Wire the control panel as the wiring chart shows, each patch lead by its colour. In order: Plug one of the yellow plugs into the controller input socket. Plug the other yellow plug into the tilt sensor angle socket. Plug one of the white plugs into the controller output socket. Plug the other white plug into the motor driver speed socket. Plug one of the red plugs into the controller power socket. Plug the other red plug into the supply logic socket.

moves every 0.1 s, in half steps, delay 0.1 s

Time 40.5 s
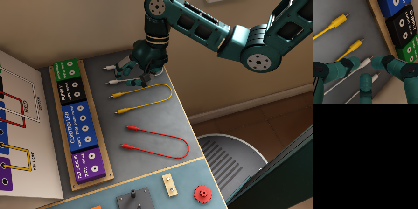C558 R487668372446584496435461565019t500482653i515509653m485509653e569621362

R464550492492498468500
R476548497494498467500
R490532498497498468500
R501520497499496473500
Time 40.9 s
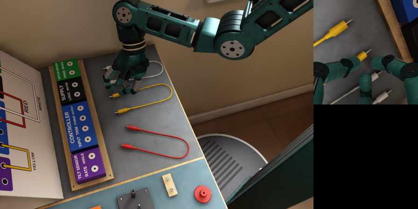C558 R481679371466594492427479566019t500482653i515509653m485509653e553616366

R504518498499498485500
R503522501
R501520502499500498500
R500514500
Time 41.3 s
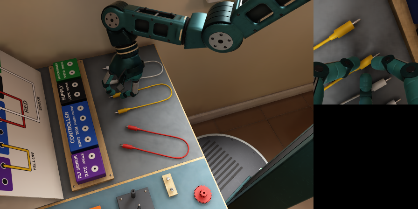C558 R482683370476597491425487565019t500482653i515509653m485509653e545612368

R500508500
R502510499
Ri501501501
hold
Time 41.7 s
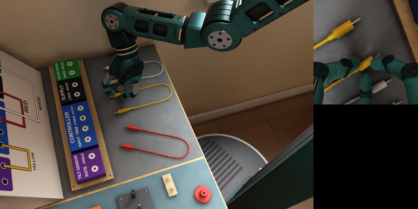C558 R482684370475596491425487565019t500482653i515509652m485509653e544611368

Ri502501501
hold
Ri502501502
Ri502501502
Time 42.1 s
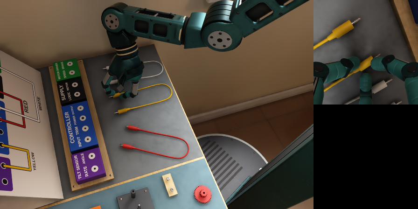C558 R482684371475596491425487565019t500482653i515509651m485509653e544611368

R502508499i503501503
R499510498
R496510497
R496510497
